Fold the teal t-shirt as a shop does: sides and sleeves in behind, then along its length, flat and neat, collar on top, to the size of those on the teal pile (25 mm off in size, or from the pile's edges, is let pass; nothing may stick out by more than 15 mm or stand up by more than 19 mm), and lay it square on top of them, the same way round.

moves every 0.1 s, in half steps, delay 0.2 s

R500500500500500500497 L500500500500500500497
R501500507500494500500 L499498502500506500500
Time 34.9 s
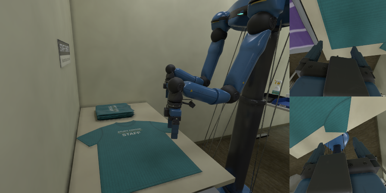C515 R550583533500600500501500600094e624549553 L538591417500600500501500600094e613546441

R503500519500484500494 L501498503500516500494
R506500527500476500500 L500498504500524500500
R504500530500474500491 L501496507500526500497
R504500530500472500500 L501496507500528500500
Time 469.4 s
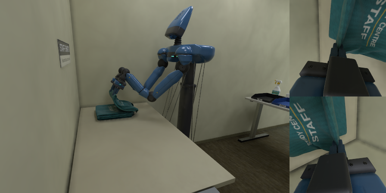C515 R421591615454588484418452470007e502594646 L434590579454587484582549530007e521590575

B513501500
B519502499
B521502499
B518502500
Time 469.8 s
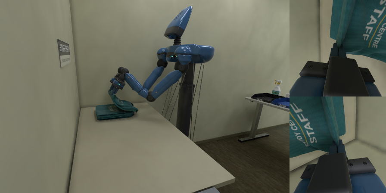C515 R418590614454587484418451470007e499594645 L431590579454587483582549530007e518590575

B510501500
hold
hold
hold
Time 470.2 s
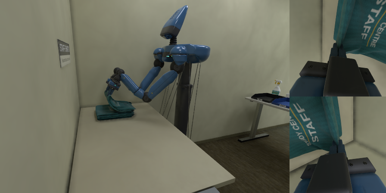C515 R410592611455588484417452470007e492594643 L423591576455588484583548530007e511590572

hold
hold
hold
hold
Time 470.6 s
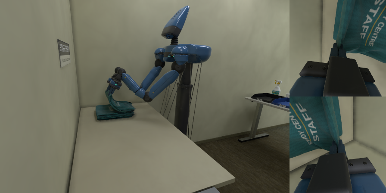C515 R412591612454588484418452470007e492594643 L424590577454587484582549530007e511590572

hold
hold
hold
hold
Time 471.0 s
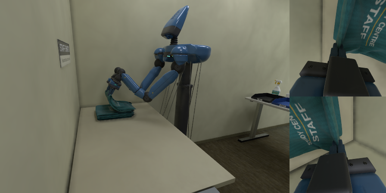C515 R412591612454588484418452470007e492594643 L424591576454587484582549530007e511590572

R494504498501500498500 L494504498501500498500
R492508499 L491508496
R488512497502500496500 L489512495502500496500
R487514494502500494500 L486514496502500494500
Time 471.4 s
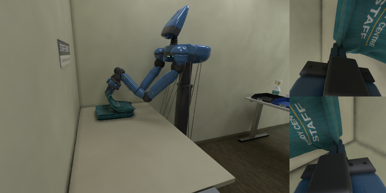C515 R411592611455588484417453470007e492594643 L423591576455588484583548530007e511589572

R483516493502500494500 L483518495502500494500
R481520494502500494500 L483522493502500494500
R480522496501500492500 L483524493503500493500
R479524498501500492500 L481524494501500492500
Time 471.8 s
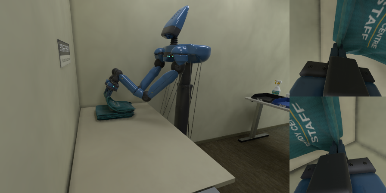C515 R407595610459590486415457470007e490592642 L420595575459590485585544531007e509588571

R481526498503500493500 L481526494502500490500
R482528497504500491500 L483528495505500489500
R483530493505500489500 L483528493505500489500
R484532491505500489500 L482530490505500489500
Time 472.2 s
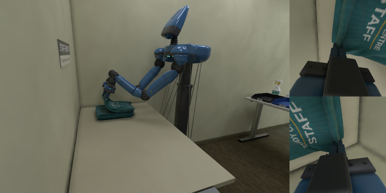C515 R403601610465593488413463469007e487590641 L415601574465593487587537531007e506585570

R484532491503500488500 L482532492506500487500
R485532494504500486500 L485534495506500487500
R486532496506500487500 L487532494503500488500
R488530497505500489500 L487530494503500488500
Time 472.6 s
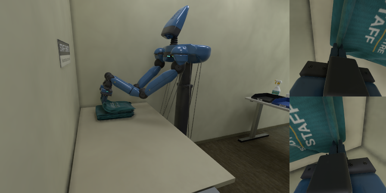C515 R399609608474596491409472468007e483586640 L411608572474596491590527533007e501581568

R489528495505500489500 L490528498506500487500
R492526494505500489500 L492526499505500489500
R493526495503500488500 L493526497505500489500
R492524499502500490500 L493524497504500491500
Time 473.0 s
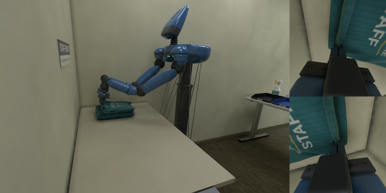C515 R396616607483598494407482467007e478580638 L409616571483598494593518533007e497575567

R494520499503500493500 L493520497503500493500
R496516498503500493500 L497518497503500493500
R498514499502500494500 L499512497503500493500
R500512500502500494500 L498510499
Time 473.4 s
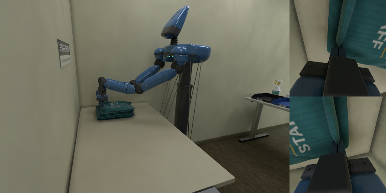C515 R395621606490599497406490467007e474575637 L407621570490599496594511534007e493569566

L500506500
L502504501501500498500
hold
hold
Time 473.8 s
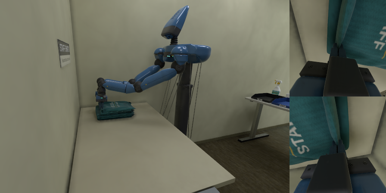C515 R394623606493600498406493467007e472572636 L407623570492600497594508534007e491566565

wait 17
R498504499500500500504 L498502499500500500514
R494504498499500502506 L494504498500500500507
R494504498 L494504498499500502500
R494504498499500502516 L495502496498500504517
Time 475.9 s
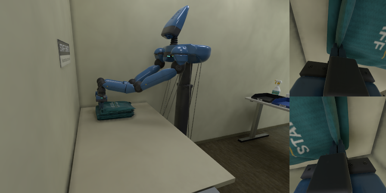C515 R394623606493600498406492467007e472572636 L406623570492600498594508534007e491566565

R493502497498500506500 L493502497498500506500
R491498496497500507512 L491498496498500506519
R489496495497500507500 L490496498497500507500
R489496495497500507508 L488494497497500507513
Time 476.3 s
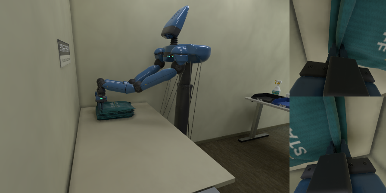C515 R392623605490599497406490467023e473572636 L405623569490599497593511534014e491566565

R488496497497500507500 L488496497497500507500
R486494496498500510504 L487494494496500509504
R487492494498500510500 L489492495496500509500
R489488495496500509500 L493488497498500510500
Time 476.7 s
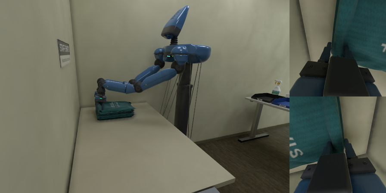C515 R390623604485599494407484467042e473573636 L402623569484599494593517534042e491567565

R493482497496500509500 L492480499498500510500
R496476498497500507500 L494476499497500507500
R500466500497500507500 L500466500497500507500
R503458503498500510500 L504458500496500509500
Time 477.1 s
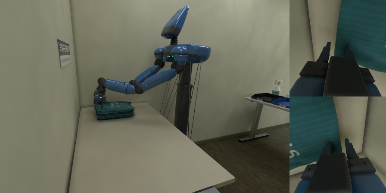C515 R387620603477597492408476468046e474575637 L400620568477597492591524533046e493570566

R508450506498500510500 L508450501496500509500
R513444506497500507500 L513444506497500507500
R517438505497500507500 L517438507497500507500
R517442505497500507500 L519442506497500507500
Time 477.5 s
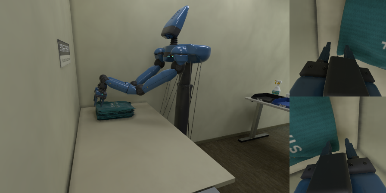C515 R388611604471595490410469468046e477578638 L401611568471595489589531532046e495573566

R510466502 L512464503
hold
R500500500 L498500499500500500500
hold
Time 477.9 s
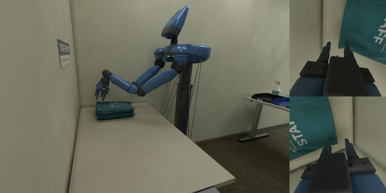C515 R391600605466593488412464469046e478580638 L404599569466593488588536532046e497575568

hold
B492499500
B477498500
B462497500
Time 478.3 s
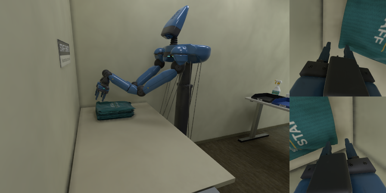C515 R391600605467593488412464469046e478580638 L404600569466593488588536532046e497575568

B452496501
R512488503 B447495501
B448495500
B455496500
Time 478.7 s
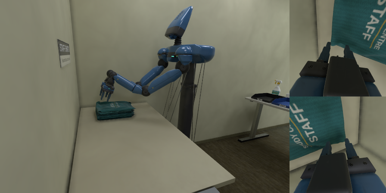C515 R405600610467594488412465469046e492580643 L417600574467593488588536532046e511575572

B467497501
B482498501
hold
hold
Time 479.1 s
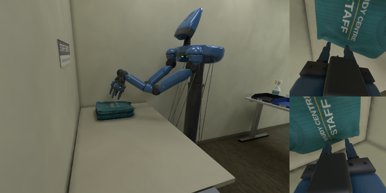C515 R425599617466593488412464469046e511580650 L438599581466593487588536532046e530575579

hold
hold
hold
B500500500
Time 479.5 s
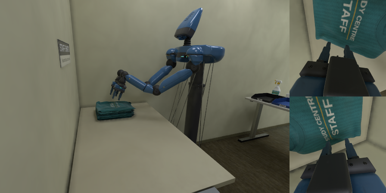C515 R425600616467594488412465469046e512580650 L438600581466593488588536532046e531575580

B503500500
B507501500
B513501500
B518501500
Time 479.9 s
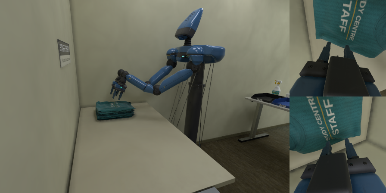C515 R425599617466593488412464469046e512580650 L438599581466593487588536532046e531575580

B522501500
B524502500
B526502501
B527502501
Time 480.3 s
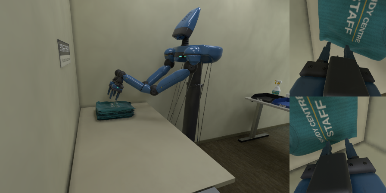C515 R418600614467593488412464469046e504580648 L431599578466593488588536532046e524575577

B528501500
B527501500
B524502500
B520502500
